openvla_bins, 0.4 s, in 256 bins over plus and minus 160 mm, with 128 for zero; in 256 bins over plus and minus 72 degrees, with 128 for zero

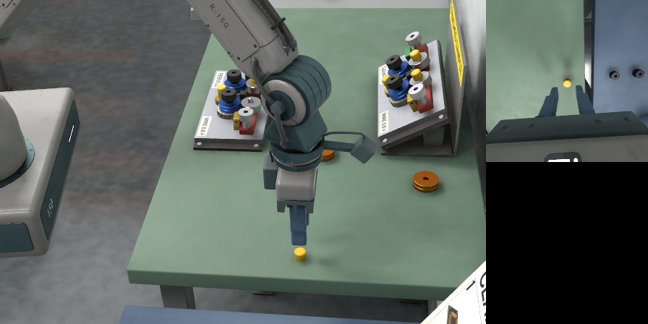R 80 91 1089, 7 80 60, -14 60 -78, 31. Base. Camera 790, -7 -80 -60

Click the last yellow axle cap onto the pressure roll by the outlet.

129 149 143 128 128 128 72 128 128 128
